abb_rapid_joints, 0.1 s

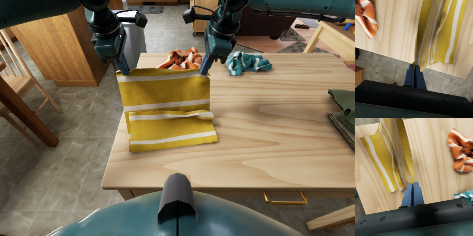R joints 111 25 -109 80 -71 68 -40, 563 -80 999, 18 21 -96, 98 0 19, 3. L joints 104 34 -99 84 97 -80 -41, 560 158 999, 18 -8 -98, -98 -1 -18, 3. Torso joints 356. Base. Head 0 48. Camera 108 0 1283, 67 0 -74, 0 -100 0
T_ROB_R: MoveAbsJ [110.5,25.1,-109.3,80.3,-70.5,67.5,-40.2], vmax, fine, tool0;
T_ROB_R: g_MoveTo 3.5;
T_ROB_L: MoveAbsJ [104.2,34.4,-98.6,84.0,96.8,-80.3,-40.8], vmax, fine, tool0;
T_ROB_L: g_MoveTo 2.9;
Set_torso [356.4];
Set_base [0.0,0.0,0.0];
Set_head [0.0,48.0];

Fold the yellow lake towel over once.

T_ROB_R: MoveAbsJ [114.4,26.6,-107.8,83.0,-70.8,69.3,-38.4], vmax, fine, tool0;
T_ROB_R: g_MoveTo 0.0;
T_ROB_L: MoveAbsJ [107.5,35.5,-96.4,86.5,96.5,-82.4,-39.7], vmax, fine, tool0;
T_ROB_L: g_MoveTo 0.2;
Set_head [0.1,47.9];
